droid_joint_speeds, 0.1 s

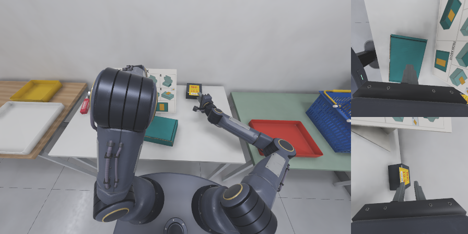R joints 46 89 74 102 9 -40 -14, 665 -91 128, 91 34 -23, 25 0 97, 24. L joints -58 43 -75 100 23 64 67, 448 201 197, 0 0 -100, 100 -6 0, 0. Torso joints 505. Base. Camera 47 7 710, 59 6 -80, 10 -99 0

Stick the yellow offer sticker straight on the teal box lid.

[0.01, 0.08, -0.02, -0.09, -0.11, 0.13, -0.01, 0.78, 0.00, 0.00, 0.00, 0.00, 0.00, 0.00, 0.00, 1.00, -0.001, 0.000, 0.000, 0.00]
